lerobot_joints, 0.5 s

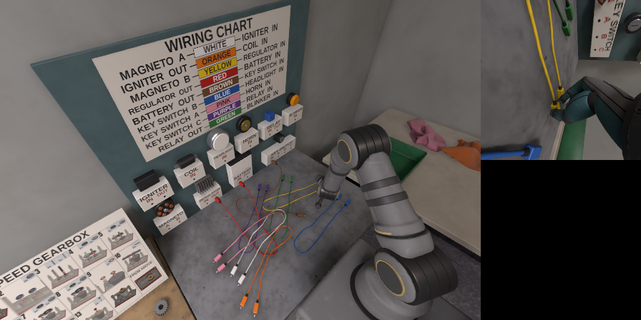R joints 24 49 -8 118 32 -39 -57, 402 -307 16, -20 -62 -76, 95 -31 0, 1, tips 13 29 104, 13 49 105, 6 37 61. Torso joints 595. Base. Camera 124 338 800, 60 -41 -69, -63 -77 -8
{"j1.pos": 23.6, "j2.pos": 49.4, "j3.pos": -7.7, "j4.pos": 118.0, "j5.pos": 32.1, "j6.pos": -38.7, "j7.pos": -56.9, "grip.pos": 1, "thumb_x.pos": 12.5, "thumb_y.pos": 29.4, "thumb_z.pos": 104.2, "index_x.pos": 13.2, "index_y.pos": 49.4, "index_z.pos": 105.3, "middle_x.pos": 5.6, "middle_y.pos": 36.9, "middle_z.pos": 60.5, "t1.pos": 595.3, "forward.pos": 0.0, "left.pos": 0.0, "turn_left.pos": 0.0}

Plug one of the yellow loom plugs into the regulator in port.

{"j1.pos": 33.0, "j2.pos": 31.2, "j3.pos": -11.9, "j4.pos": 119.9, "j5.pos": 20.4, "j6.pos": -22.4, "j7.pos": -59.6, "grip.pos": 0, "thumb_x.pos": 13.5, "thumb_y.pos": 39.6, "thumb_z.pos": 101.2, "index_x.pos": 14.3, "index_y.pos": 40.3, "index_z.pos": 102.2, "middle_x.pos": 5.6, "middle_y.pos": 36.9, "middle_z.pos": 56.0, "t1.pos": 595.4, "forward.pos": 0.0, "left.pos": 0.0, "turn_left.pos": 0.0}
